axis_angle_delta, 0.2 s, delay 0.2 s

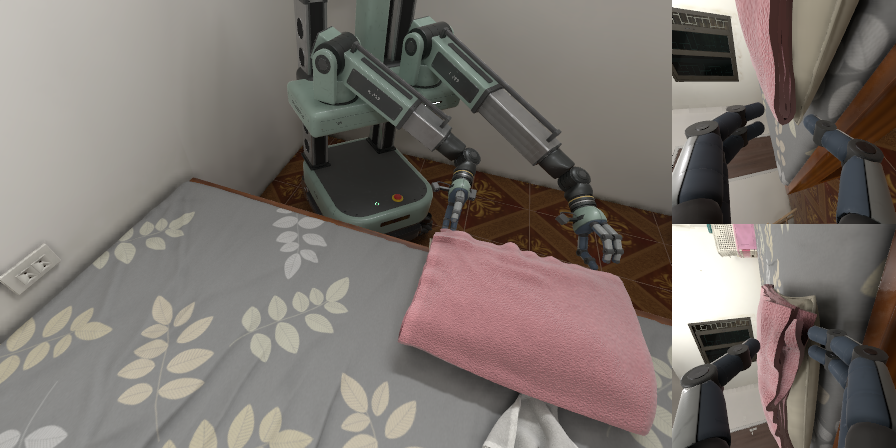R 605 -54 98, 70 -68 -24, -17 16 -97, 52, tips 0 -35 146, 12 34 147, -12 35 147. L 859 221 98, 87 -39 -30, -28 12 -95, 42, tips 0 30 145, 12 -29 146, -12 -29 146. Camera 1068 -612 775, -63 28 -73, 39 92 1

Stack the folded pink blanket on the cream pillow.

right position: -1.2 1.2 0.2; rotation: 0.17 0.43 -0.89 0.1; gripper: 5.5; thumb: 0.0 -0.2 0.0; index: 0.0 0.2 0.0; middle: 0.0 0.1 0.0
left position: -1.7 0.8 0.2; gripper: 4.5; thumb: 0.0 0.2 0.0; index: 0.0 -0.2 0.0; middle: 0.0 -0.1 0.0
